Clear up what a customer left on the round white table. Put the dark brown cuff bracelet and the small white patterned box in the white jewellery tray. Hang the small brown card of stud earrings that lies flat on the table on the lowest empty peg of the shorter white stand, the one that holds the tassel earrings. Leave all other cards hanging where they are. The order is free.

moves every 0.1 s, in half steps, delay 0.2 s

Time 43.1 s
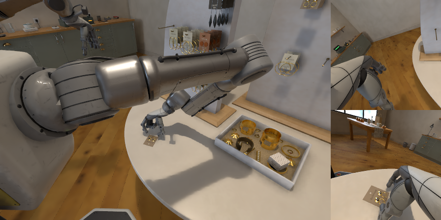C535 R480639395487594468408500538031t514518623i517583624m506547580r489543571e552536354 L414547447500600500495500400104t509510633i525388635m506387635r489387631e326510415

R497516499
R499514498
R499510498
R499508498
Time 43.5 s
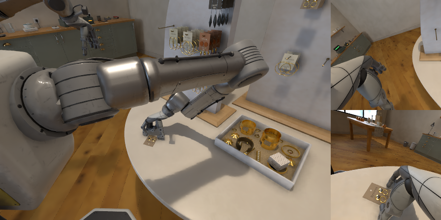C535 R480643395487594468408500538031t514518623i517583624m506547580r489543571e551539355 L414547447500600500495500400104t509510633i525388635m506387635r489387631e326510415

Ri499500500
hold
hold
Rt500500502
Rt500503501i499498500
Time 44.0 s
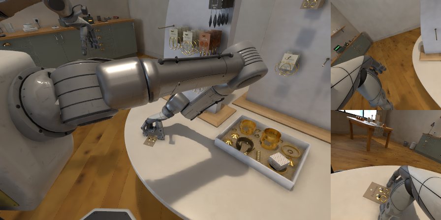C535 R480644395487594468408500538031t514518622i517583624m506547580r489543571e551540355 L414547447500600500495500400104t509510633i525388635m506387635r489387631e326510416

Rt501506500i500495500
hold
Ri501495500
Rt500499500i500498500
Rt500501500i500497500m500500499r500500499
R498504497502500499500t500504500i501495499m500500497r500500497
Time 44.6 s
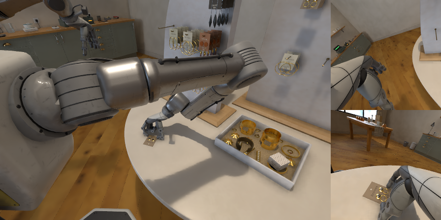C535 R480644395487594468408500538026t515521622i517580623m506547580r489543571e551540355 L414547447500600500495500400104t509510633i525388635m506387635r489387631e326510416

R499504496510498493500t500504500m500500496
R498502494518498491500r500500497
R497500492524500489500t500504500m500500497r500500497
R497500492523500492500t500504500i500495500m500500497r500500497
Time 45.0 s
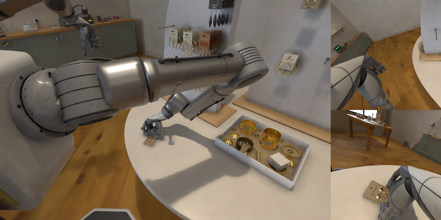C535 R480644395490596473407501538026t515521621i517579623m506547577r489543569e551539355 L414547447500600500495500400104t509510633i525388635m506387635r489387631e326510415

R498498494516500495500
R498494497t500505500m500500497r500501497
R499486498
R499480498i501495498m500500497r500501498
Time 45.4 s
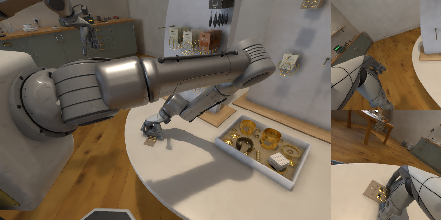C535 R480644394495599485407501538025t515521622i517578623m507547573r489543565e553537352 L414547447500600500495500400104t509510633i525388635m506387635r489387631e326510415

R498484497
Rt501506499i501494499m500501498r500501499
R497496499
hold
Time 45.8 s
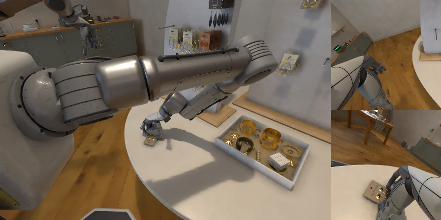C535 R480641394495599485407501538025t515521622i517578623m507547570r489545563e553535351 L414547447500600500495500400104t509510633i525388635m506387635r489387631e326510415

hold
hold
R499486498
R499472498
R497456499500496500500
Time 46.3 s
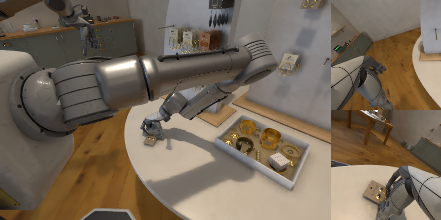C535 R480641394495599485407501538026t515521622i517578624m507548569r489545562e553535351 L414547447500600500495500400104t509510633i525388635m506387635r489387631e326510415

R494450502500490500500
R491458504500478500500
R487472509497466499500
R485480510497460499500
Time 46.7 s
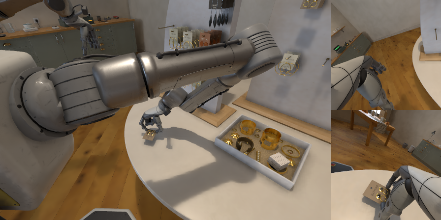C535 R480633395495599486406500533026t515521622i517578624m507548569r489545562e553530350 L414547447500600500495500400104t509510633i525388635m506387635r489387631e326510415

R483482511497460499500
R485482510498462501500
R483482511498460501500
R482482509497460499500
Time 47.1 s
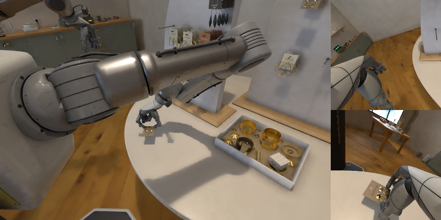C535 R477629397500599484400501506026t515521622i517578624m507548569r489545562e551529356 L414547447500600500495500400104t509510633i525388635m506387635r489387631e326510415

R482482509496460498500
R483482511496460498500
R483480511497462499500e466496554
R482480512497462499500
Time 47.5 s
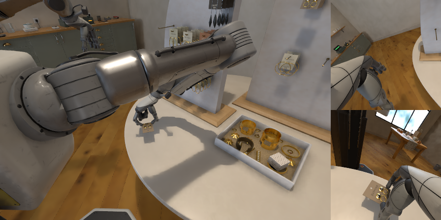C535 R474625399504598483402500478026t515521622i517578624m507548569r489545562e546529365 L414547447500600500495500400104t509510633i525388635m506387635r489387631e326510415

R483480511498462497500
R482480509497460495500
R482480512495460496500
R483482514495460496500
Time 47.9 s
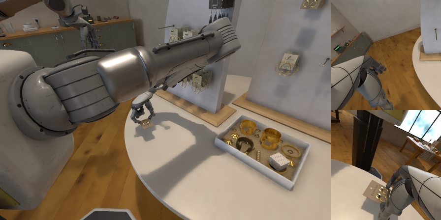C535 R471622402510598483412501452026t515521622i517578624m507548569r489545562e540528375 L414547447500600500495500400104t509510633i525388635m506387635r489387631e326510415

R487482516497462495500
R489484517497462495500
R490486518496462493500
R494488520496462493500
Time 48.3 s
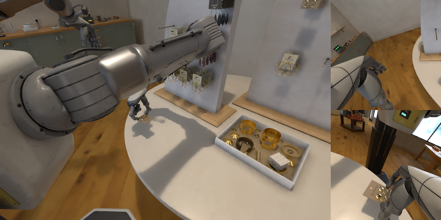C535 R469618405517597484429501429026t515521622i517578624m507548569r489545562e531527385 L414547447500600500495500400104t509510633i525388635m506387635r489387631e326510415

R497488524496460491500
R499490524496462491500
R499492527496462491500
R501492528496462491500
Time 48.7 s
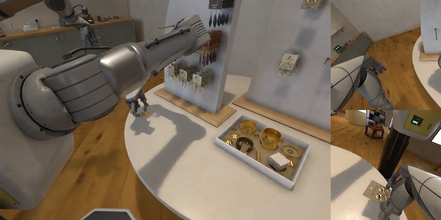C535 R469616410526596487452501412026t515521622i517578624m507548569r489545562e522527393 L414547447500600500495500400104t509510633i525388635m506387635r489387631e326509415

R503492529498462489500
R503492529498462487500
R503494529498462487500
R504492531500462486500e442490528
